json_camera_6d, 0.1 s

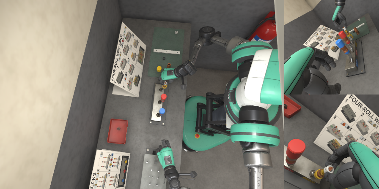R 146 -73 1170, 2 34 94, -99 -13 6, 9, tips 15 34 124, 24 58 125, 7 59 125, -10 43 55, -22 42 51. L 130 290 1028, -5 -11 99, 22 97 12, 37, tips 15 -21 124, 24 -73 125, 6 -73 125, -10 -41 66, -21 -40 59. Base. Camera 1281, -5 -29 -96
{"right": {"position": [0.146, -0.073, 1.170], "rotation": [-0.140, 0.933, -0.333, -0.990, -0.126, 0.063], "gripper": 0.009, "thumb": [0.015, 0.034, 0.124], "index": [0.024, 0.058, 0.125], "middle": [0.007, 0.059, 0.125], "ring": [-0.010, 0.043, 0.055], "little": [-0.022, 0.042, 0.051]}, "left": {"position": [0.130, 0.290, 1.028], "rotation": [0.975, -0.221, 0.022, 0.217, 0.969, 0.118], "gripper": 0.037, "thumb": [0.015, -0.021, 0.124], "index": [0.024, -0.073, 0.125], "middle": [0.006, -0.073, 0.125], "ring": [-0.010, -0.041, 0.066], "little": [-0.021, -0.040, 0.059]}, "base": [0.000, 0.000, 0.000]}

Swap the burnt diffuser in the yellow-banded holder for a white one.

{"right": {"position": [0.146, -0.071, 1.176], "rotation": [-0.141, 0.933, -0.332, -0.990, -0.127, 0.063], "gripper": 0.000, "thumb": [0.016, 0.052, 0.117], "index": [0.022, 0.048, 0.121], "middle": [0.006, 0.051, 0.121], "ring": [-0.010, 0.042, 0.056], "little": [-0.021, 0.041, 0.051]}, "left": {"position": [0.130, 0.290, 1.028], "rotation": [0.975, -0.221, 0.021, 0.217, 0.969, 0.118], "gripper": 0.037, "thumb": [0.015, -0.021, 0.124], "index": [0.024, -0.073, 0.125], "middle": [0.006, -0.073, 0.125], "ring": [-0.010, -0.041, 0.065], "little": [-0.021, -0.039, 0.059]}, "base": [0.000, 0.000, 0.000]}
